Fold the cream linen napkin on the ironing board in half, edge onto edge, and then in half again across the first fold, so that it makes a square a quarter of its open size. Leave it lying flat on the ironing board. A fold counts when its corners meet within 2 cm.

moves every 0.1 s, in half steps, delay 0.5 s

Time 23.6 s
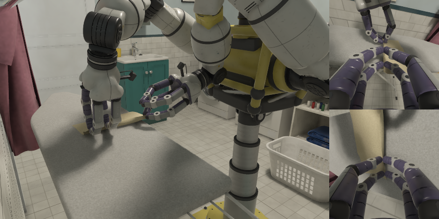C519 R444590450481593530551536422000t529483735i529507734m471514735r471490735e481489538 L485585477417531453447486584000t529508735i529489736m471488736r471511736e537466446

Rt500496501i500508501m500507501r500493501 Lt500505501m500492501r500508501
Ri500501500m500501500r500499500 Lm500498500r500502500
Rt500501500i500499500r500502500 Lm500501500
Rm500499500 Lr500499500
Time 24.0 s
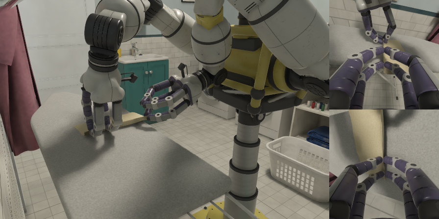C519 R445590449481594530551535422007t529482733i529514733m471515733r471485733e481489538 L485585477418532452446486583005t529516733i529486732m471485733r471515732e537466446

Lm500501500r500499500
hold
hold
hold
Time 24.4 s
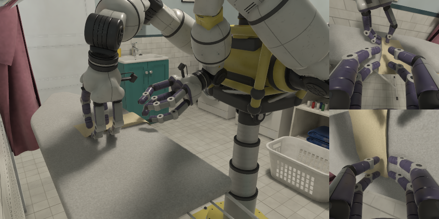C519 R445590449481594530551535421026t529475735i529526734m471526734r471474734e480489538 L485585477418531452446486583024t529525735i529475734m471474734r471526734e537466446

R502484499e492504507 L500482500
R503466495498498501500t500494500i500506500m500506500r500494500e488506508 L502464499502500496500
R505442496500494503500t500491500i500509500m500509500r500491500e502488509 L506448492506500489500
R510430499501486504500t500495500i500505500m500505500r500495500 L511440480511500482500e571448389
R518438511504478507500t500487500i500513500m500514500r500486500 L522450458518500474500e602432373
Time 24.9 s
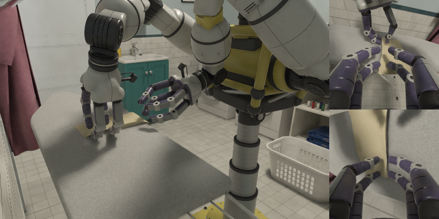C519 R445590449481594530551535422025t529475735i529525734m471525734r471475735e480489538 L485585477418532452446486583024t529525735i529475734m471475735r471525734e537466446

R523460527503472510500t500480500i500520500m500521500r500479500 L531466444521500472500e624430372
R525478532503472510500i500519500r500481500 L536478440519502473500e615460367
R525486532504474507500 L534484442518502474500e596496357
R525488529504476505500 L533488440518498474500e583518360
